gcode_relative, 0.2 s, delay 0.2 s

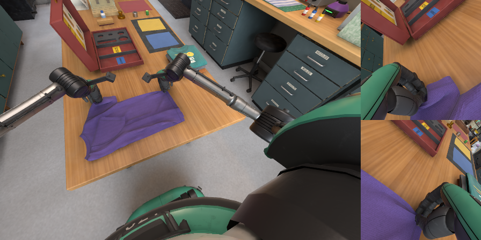R 571 -189 14, 0 -1 -100, 100 2 0, 0, tips 15 45 121, 18 58 124, 4 56 123, -12 55 122, -28 57 109. L 613 86 15, 1 1 -100, -100 -1 -1, 0, tips 15 -52 119, 21 -57 124, 4 -53 123, -12 -55 122, -28 -57 109. Base. Head -25 50. Camera 129 -33 484, 47 -28 -84, -42 -90 6

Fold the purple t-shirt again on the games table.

T1 G91 G1 X-3.0 Y0.3 Z0.3
T1 M100 (thumb) 0.4 1.6 -1.0
T1 M100 (middle) 0.2 -1.1 0.0
T1 M100 (little) -0.1 -1.2 0.0
T2 G91 G1 X-2.9 Y-0.3 Z0.0
T2 M100 (thumb) -6.2 33.0 22.4
T2 M100 (index) 1.1 -16.5 9.4
T2 M100 (middle) 0.2 -5.0 4.8
T2 M100 (ring) 0.0 6.0 0.1
T2 M100 (little) -0.1 4.9 0.0
